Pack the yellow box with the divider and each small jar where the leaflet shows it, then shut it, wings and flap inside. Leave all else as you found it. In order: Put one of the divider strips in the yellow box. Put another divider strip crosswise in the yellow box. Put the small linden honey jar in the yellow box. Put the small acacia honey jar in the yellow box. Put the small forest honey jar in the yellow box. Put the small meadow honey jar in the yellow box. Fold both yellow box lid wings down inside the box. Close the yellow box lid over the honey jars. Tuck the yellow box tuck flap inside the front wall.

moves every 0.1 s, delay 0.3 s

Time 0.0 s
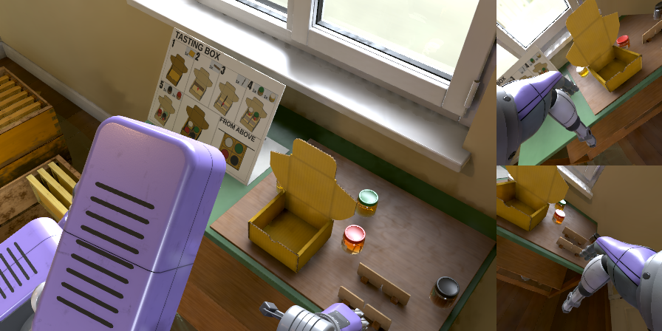C546 R535729362500600500575500567096t515488623i521606624m504606625r487607622e502739302 L468722445500600500425500433096t515512623i521394624m504394625r487393622e397720404

hold
B504502500
B514506500
B527512500
B539517500
B549522500
B554524500
B556525500
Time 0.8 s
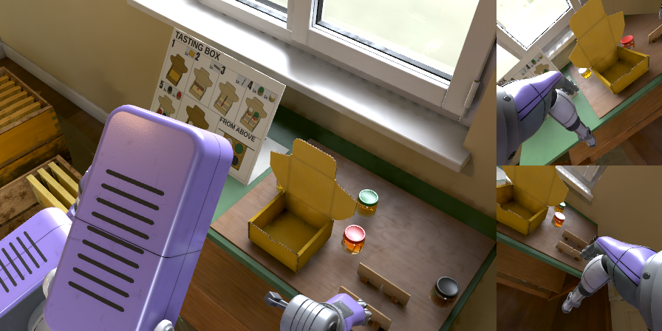C546 R539729371500600500575500567096t515488623i521606624m504606625r487607622e507739312 L472721454500600500425500433096t515512623i521394624m504394625r487393622e401720414

B554523500
B547520500
B538517500
B526512500
B513506500
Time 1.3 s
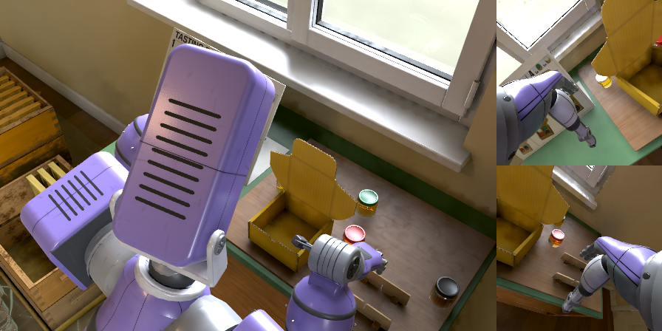C546 R553730400500600500575500567096t515488623i521606624m504606625r487607622e520739340 L485722483500600500425500433096t515512623i521394624m504394625r487393622e414720442

hold
hold
hold
hold
hold
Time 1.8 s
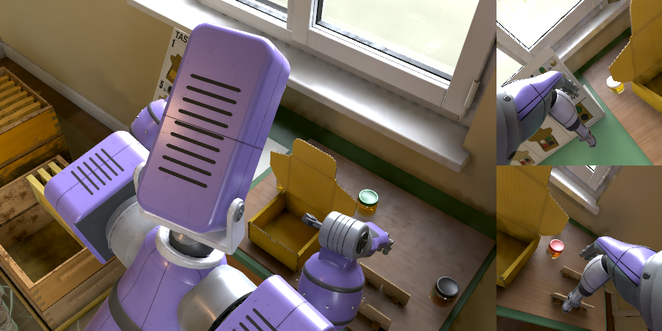C546 R556729406500600500575500567096t515488623i521606624m504606625r487607622e523739347 L488722489500600500425500433096t515512623i521394624m504394625r487393622e417720449

hold
hold
R501502498t500503501i500497501m500496500r500496500 L500501500500504500500t500497501i500503501m500504500r500504500
R502504496500499500500t500509501i500491501m500491500r500491500e506501490 L500502500500509500500t500491501i500509501m500509500r500510500
R503505494t500511501i500489501m500488500r500488500e510502486 L500502500500511500500t500488501i500511501m500512500r500512500
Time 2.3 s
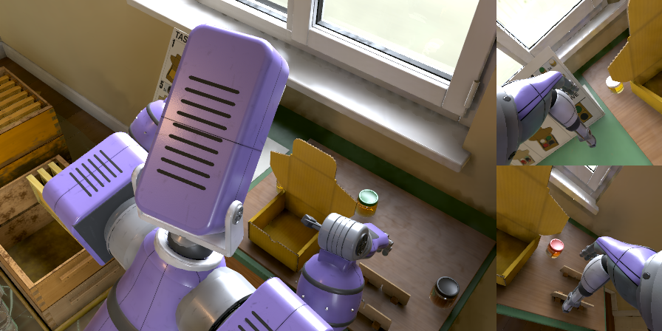C546 R556729406500600500575500567096t515488623i521606624m504606625r487607622e523739347 L488722490500600500425500433096t515512623i521394624m504394625r487393622e417720449

R504506494500499500500t500511500i500488500m500488500r500488500 L500502499500512500500t500489500i500511500m500512500r500511500
R504507494500498500500t500511500i500489500m500488500r500488500e507502485 L500504499500513500500t500495501i500502500m500501500r500505500
R504506494t500512500i500489500m500488500r500488500e509501484 L499504499500514500500t500480501i500511501m500506500r500503500
R504507492500499500500t500514500i500488500m500488500r500488500e509501483 L500504499500515500500t500496500i500502500m500501500
R504507492500499500500t500512500i500489500m500488500r500488500e507501483 L500503499500515500500t501482499i500510500m500507500
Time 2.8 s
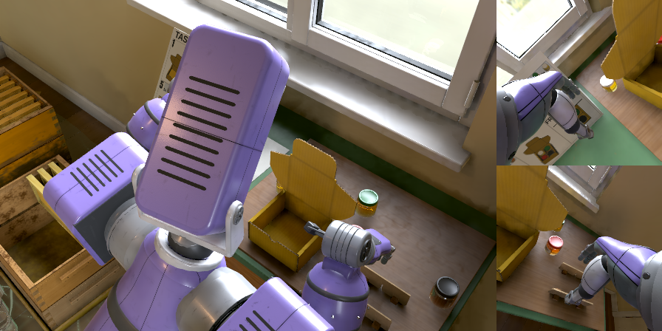C546 R557732404500600500573500568074t515502624i521590625m504591625r488591622e526740341 L488723489500600500414500449077t515499624i521407625m504407625r488407622e415719449

R504508492500498500500t500511500i500488500m500488500r500488500 L500503500500516500500t500509499i500497499m500501500r500501500
R505508492500498500500t500509500i500488500m500488500r500488500e506500482 L500503500500516500500t500508499
R505508492500498500500t500509500i500492500m500493500r500495500e508499480 L500504500500516500500m500498500
R505507492t500508500i500494500m500495500r500495500e508498481 L500504499500516500500
R504507493500498500500t500503500m500496500r500497500 L500504499500516500500
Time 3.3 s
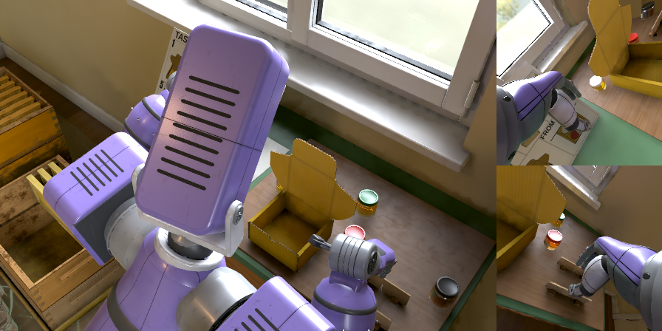C546 R559736400500600500571500570038t515519624i521572626m504572625r488572622e530741332 L488725489500600500403500476066t515492625i521412625m504411625r488408622e414717450

R504508492t500503500m500497500 L499504499500517500500
R505508493500499500500t501508498i500494499m500497499r500498500 L499504499500516500500
R505508493500498500500t500502500i500499500m500499500 L500504499500515500500
R504507493 L501503500500515500500
R504506493500499500500m500501500 L500503500499514500500
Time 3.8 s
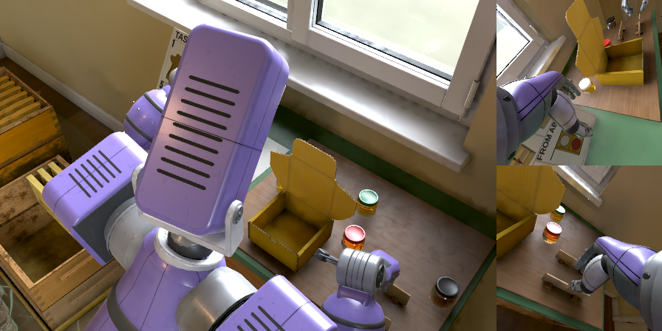C546 R562740396500600500569500572023t515528624i521566625m504566625r488567622e531740323 L488727489500600500400500506072t515497624i521410625m504409625r488409622e415715452

R504506494500499500500 L500503499499513500500
R504506494500498500500 L500503499500513500500
R504506494 L500503499500512500500
R503505495 L500503499500510500500
L500502500
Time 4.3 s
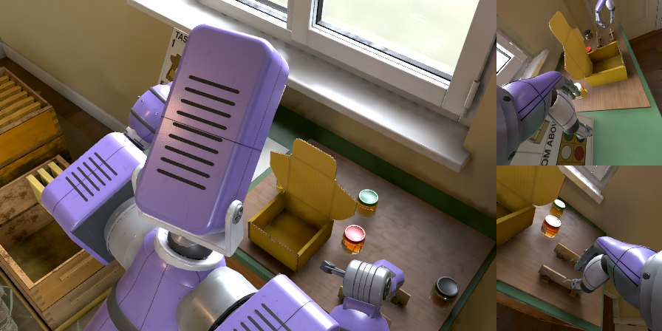C546 R564743392500600500567500574023t515528624i521565626m504566625r488566622e530740318 L488729488500600500405500532072t515497624i521410625m504409625r488409622e418712455

R500501499 L500501500500502500500
L500500500
hold
R500501500
R500505500
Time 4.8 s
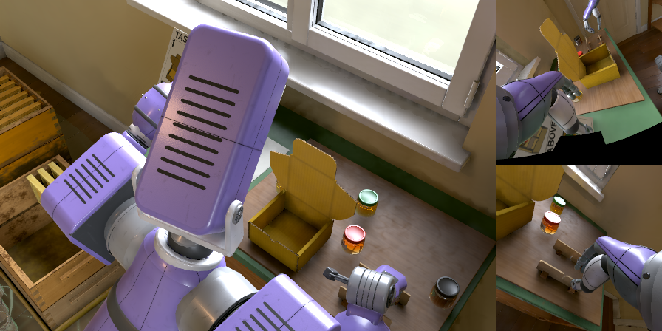C546 R565745391500600500567500575023t515528624i521565626m504566625r488566622e530740316 L488730488500600500409500541072t515497624i521410625m504409625r488409622e419712456

R500510500
R500513500
R500515499500499500500
R500514499
R500512499
R499508500
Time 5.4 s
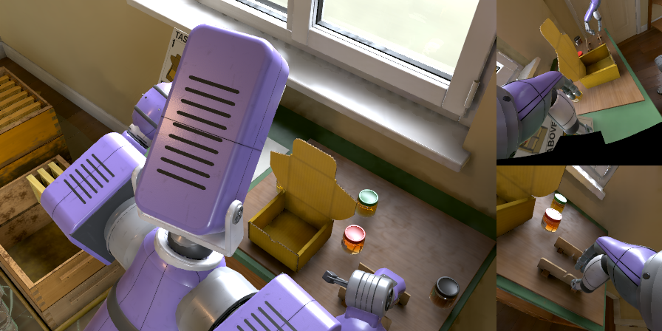C546 R565749391500600500567500575023t515528624i521565626m504566625r488566622e527741313 L488730488500600500409500541072t515497624i521410625m504409625r488409622e419712456

hold
hold
hold
Rt500506500i500494500m500496500r500495500
hold
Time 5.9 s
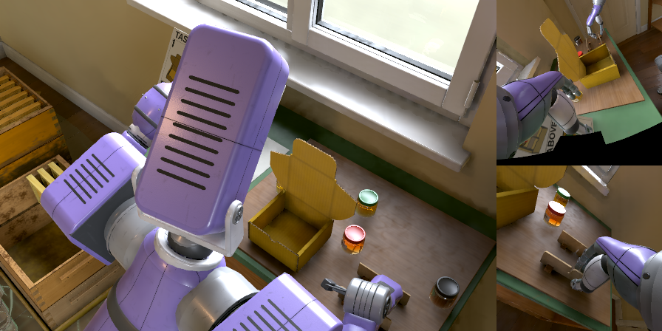C546 R565753391500600500566500575023t515528624i521565626m504566625r488566622e526741311 L488730488500600500409500540072t515497624i521410625m504409625r488409622e419712456

Ri500494500m500496501r500495500
Rt500505500i500494500m500496501r500495500
Rt500505500i500494500m500495500r500495500
Rt500505500i500494500m500494500r500495500
Rt500505500i500494500m500494500r500494500
Rt500505500m500495500r500494500
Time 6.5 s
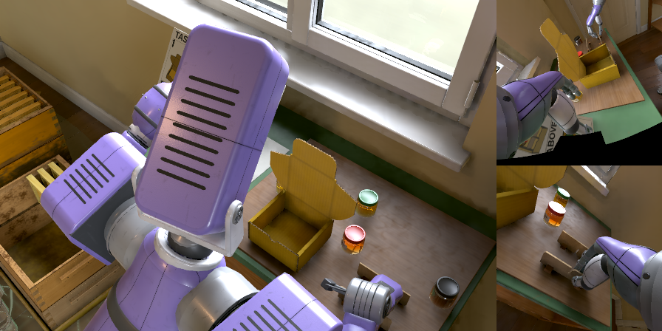C546 R565753391500600500566500575008t515536625i521556626m504560626r488559622e526741311 L488730488500600500409500540072t515497624i521410625m504409625r488409622e419712456

Rt500500499i500498499m500494499
Rt500506498i499494498m500499499r500494500
Rt501512495i499492497m500499498r500498499
Rt502518493i499491496m500499498r500498499
Rt502517494m500498499r501496498
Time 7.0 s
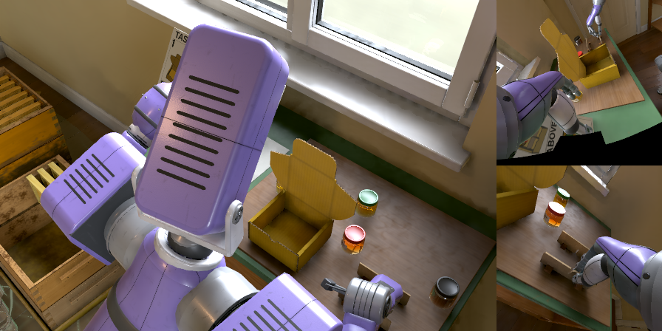C546 R565753391500600500566500575001t515537625i521552626m504553626r487552622e526741311 L488730488500600500409500540072t515497624i521410625m504409625r488409622e419712456

R501497500m500497499r501497499
R500491500t501515495i499490497r501496498
R500486500
R500484500
R500482501
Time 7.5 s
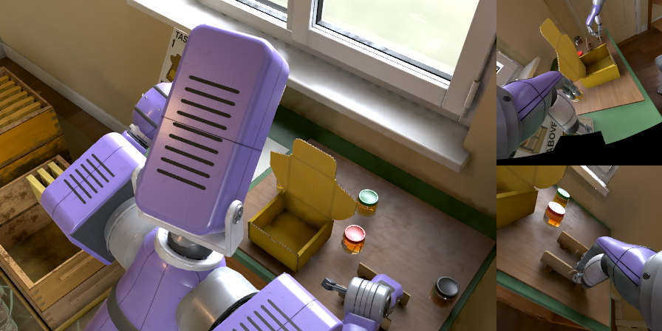C546 R565752391500600500566500575000t515539624i521552626m504553625r487552623e527741312 L488730488500600500409500540072t515497624i521410625m504409625r488409622e419712456

R499481502i500490496r500499500
R498480502
R497481503
R497482504
R497483504r501497499
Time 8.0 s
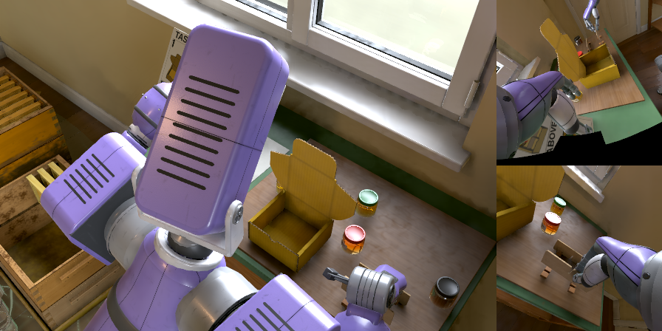C546 R564742391500600500566500575000t515539624i521553626m504552624r487551622e531740317 L488730488500600500409500540072t515497624i521410625m504409625r488409622e419712456

R497483504
R497486504
R498490503
R499495502
hold
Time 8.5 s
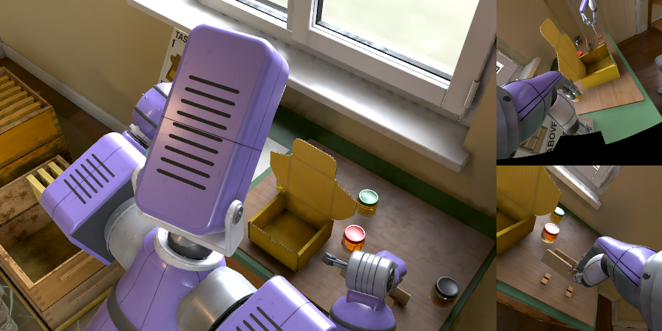C546 R563733393500600500566500575000t515539624i521553626m504552624r488551622e535739325 L488730488500600500409500540072t515497624i521410625m504409625r488409622e419712456

hold
hold
R496499508
R491497515501499500500
R488496520
R486497522501498499500e505497514
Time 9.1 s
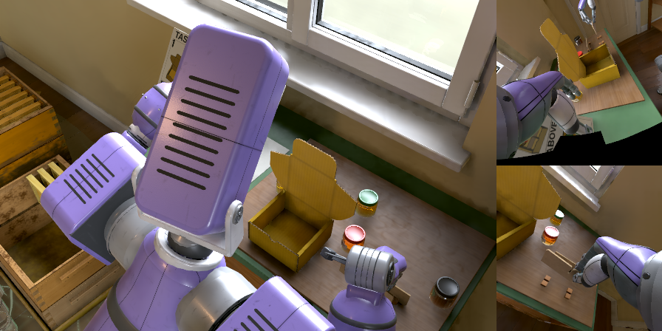C546 R562732394500600500566500575000t515539624i521553626m504552624r488551622e536738327 L488730488500600500409500541072t515497624i521410625m504409625r488409622e419712456

R485497523502498499500e509494511
R485498524502498500500
R483498526501498500500e508493516
R481498527501498499500e515490514
R482499526502498499500e514490514
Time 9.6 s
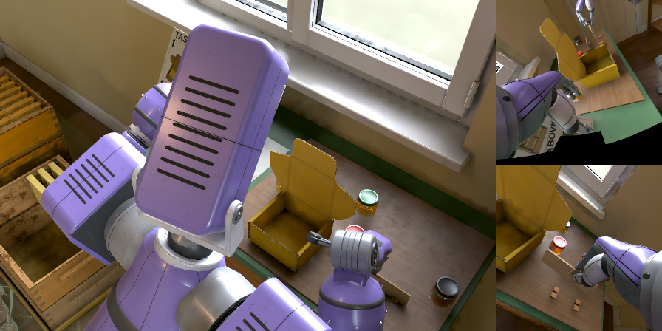C546 R555730405501600502564498577000t515539624i521553626m504552624r488551622e538736335 L488730488500600500409500541072t515497624i521410625m504409625r488409622e419712456

R481500527502498500500e510490516
R480500527502498500500e511488517
R480500526e513486518
R480501525501499500500e513485519
R481502525e511483520
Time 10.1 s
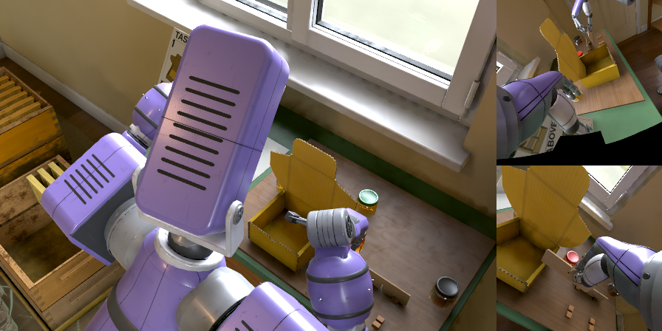C546 R546730420502600504561495579000t515539624i521553626m504552624r488551622e545731344 L488730488500600500409500541072t515497624i521410625m504409625r488409622e419712456

R481503524e510483520
R482504523e508483520
R481505522e505485520
R483505520e501487518
R484505518
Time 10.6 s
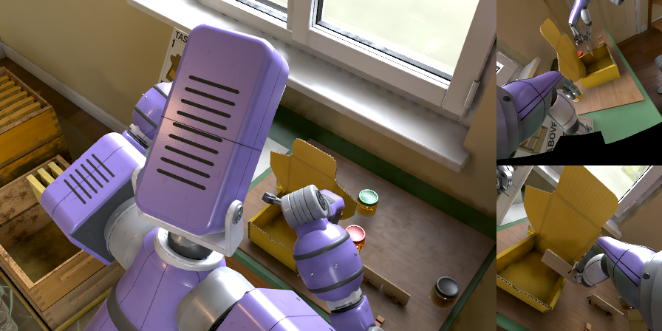C546 R535731433503600505560495579000t515539624i521553626m504552624r488551622e550722355 L488730488500600500409500540072t515497624i521410625m504409625r488409622e419712456

R487505516
R492504509
R497501503
hold
hold
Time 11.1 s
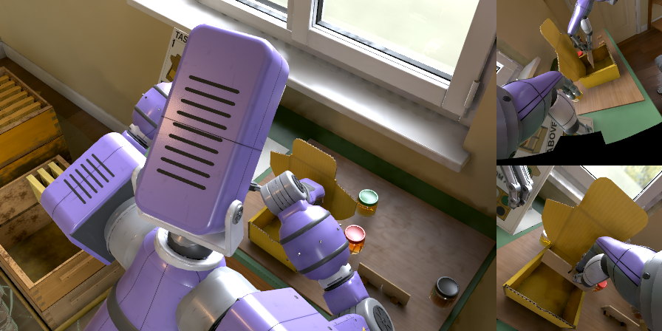C546 R527734443503600505560495580000t515539624i521553626m504552624r488551622e548719363 L488730488500600500409500540072t515497624i521410625m504409625r488409622e419712456

R501501500t500512495i499491496m500499499
R501502500500499499500t500509497i499492497m500499500r500498499
R501503500t500507498i500493498m501500500
R500503500500499499500t499506498i500494498
R500503499t499505498r500499499
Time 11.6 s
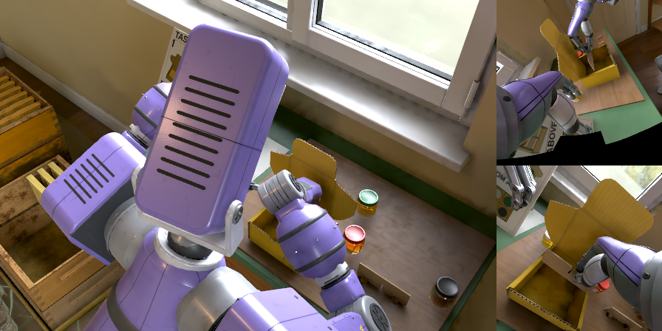C546 R527734443503600505560494580000t515539624i521553626m504553624r488551622e548719363 L488730488500600500409500540072t515497624i521410625m504409625r488409622e419712456

R500502499501499500500t499505498i499495498m500501500
Rt500505499i499496499
Rt500505499
Rt500504499r500501500
hold
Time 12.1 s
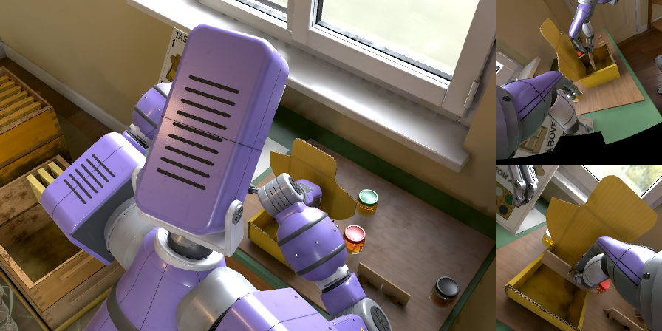C546 R527735443504600506559493581000t515538624i521553626m505553625r488551622e548719361 L488730488500600500409500541072t515497624i521410625m504409625r488409622e419712456

R501501500
R501505500501500502500i500497499
R501511500501500504500
R501514499501500503500
R501515499i500498499e502504492
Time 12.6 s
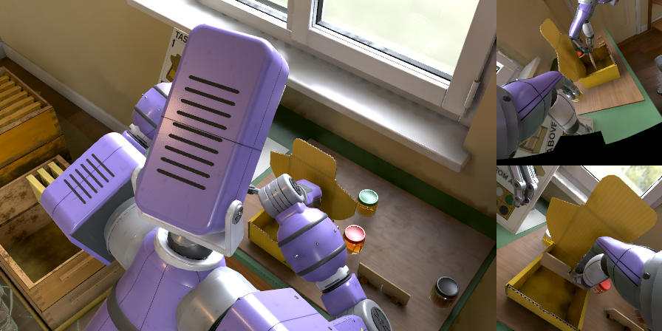C546 R527736443503600507559493581000t515537625i521552626m505554625r487552622e548720361 L488730488500600500409500540072t515497624i521410625m504409625r488409622e419712456

R500515500
R500515500
R500515500r500499499
R500515500
R500513500
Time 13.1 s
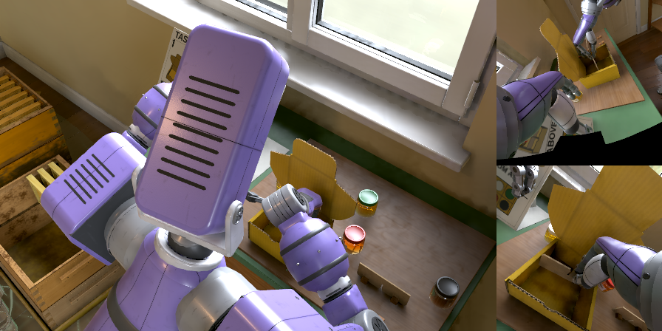C546 R527744443500600507559494581001t515536625i521550625m505554625r487552622e548723357 L488730488500600500409500540072t515497624i521410625m504409625r488409622e419712456

R500513500
R500510500
R500507500
R500505500
R500504500
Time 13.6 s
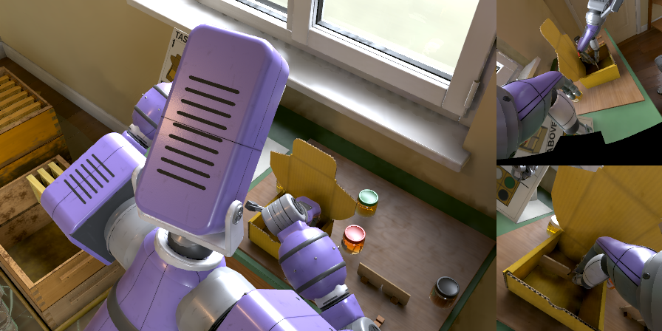C546 R527751443500600507559494581001t515536625i521550625m505554625r487552621e547725354 L488730488500600500409500540072t515497624i521410625m504409625r488409622e419712456

hold
hold
hold
R500500500499502501500
R500500500499503501500
R500500501498504501500
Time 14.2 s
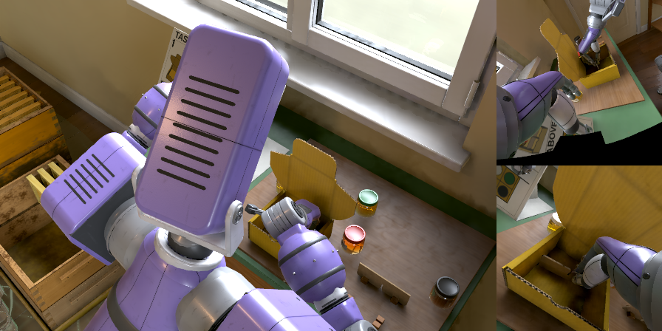C546 R527752443500600507559494581001t515536625i521550625m505554625r487552621e547725354 L488730488500600500409500540072t515497624i521410625m504409625r488409622e419712456

R500500501498505501500
R501500500498506502500
R500501500498506502500
R500501501498505501500
R500500501499504501500
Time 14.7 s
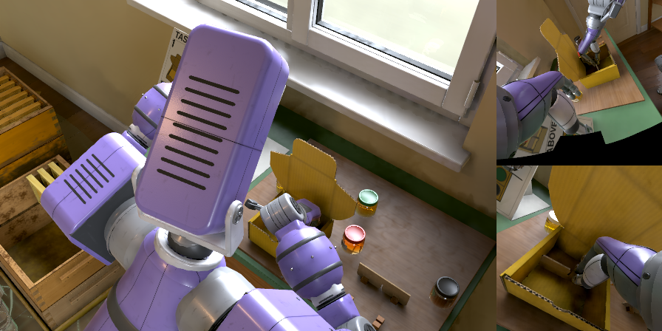C546 R528753443498600504565498576001t515536625i521550625m505554625r487552621e545726356 L488730488500600500409500540072t515497624i521410625m504409625r488409622e419712456

hold
hold
Rt500505499i500501500r501500500
Rt500502500r501500500
Rt500499500r500501500
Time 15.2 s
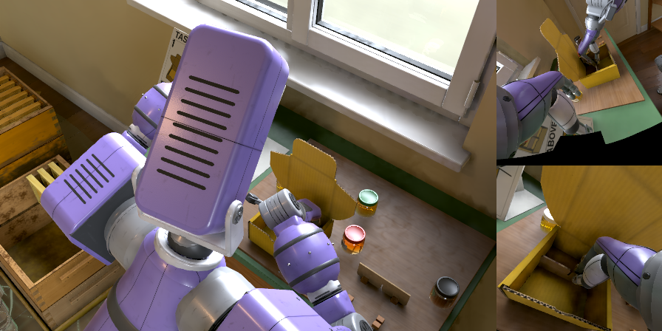C546 R527753443496600503569500572001t515536625i521550625m505554625r487552621e543726358 L488730488500600500409500540072t515497624i521410625m504409625r488409622e419712456

Rt500499500i500502501m500502500r499501500
Rt500498499i500503501m500503500r499502500
Rt500498499i500505501m500504500r500503500
Rt500495499i500509500m500506500r500507500
Rt500495500i500514501m500507501r500509500
Rt501498500
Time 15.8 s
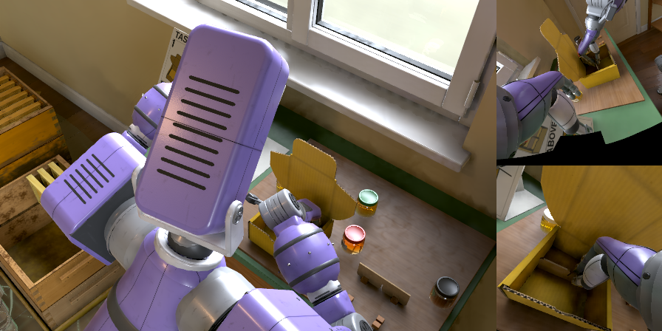C546 R527753443496600503569500572005t514533625i521551626m505556625r487555621e543726358 L488730488500600500409500540072t515497624i521410625m504409625r488409622e419712456

Ri500507499
hold
hold
hold
hold
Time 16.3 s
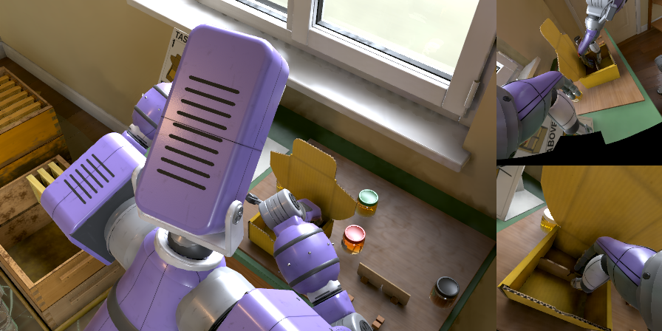C546 R527753443496600503569500572018t515530624i521563625m504563626r487563621e543726358 L488730488500600500409500540072t515497624i521410625m504409625r488409622e419712456

hold
R501491500t500498500i500502500m500503500r500503500
R501482500e505492507
R500475499
R501474498
R503475495499500500500
R506477492
